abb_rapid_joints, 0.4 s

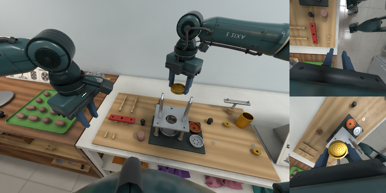R joints 104 39 -94 98 -78 96 -70, 463 -170 251, -3 -3 -100, -78 -62 5, 57. L joints 100 44 -86 125 102 -94 -35, 347 139 242, 1 0 -100, -90 44 -1, 28. Torso joints 405. Base. Camera 112 -7 538, 73 -7 -68, -9 -100 0
T_ROB_R: MoveAbsJ [103.8,39.0,-94.2,97.7,-78.3,95.6,-70.0], vmax, fine, tool0;
T_ROB_R: g_MoveTo 57.4;
T_ROB_L: MoveAbsJ [100.1,44.5,-86.5,125.2,101.6,-94.2,-34.8], vmax, fine, tool0;
T_ROB_L: g_MoveTo 27.6;
Set_torso [405.0];
Set_base [0.0,0.0,0.0];

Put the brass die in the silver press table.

T_ROB_R: MoveAbsJ [108.9,38.8,-92.1,104.5,-70.8,98.9,-48.4], vmax, fine, tool0;
T_ROB_R: g_MoveTo 47.5;
T_ROB_L: MoveAbsJ [100.1,44.3,-86.5,125.0,101.6,-94.2,-34.9], vmax, fine, tool0;
Set_base [-0.2,0.1,0.0];
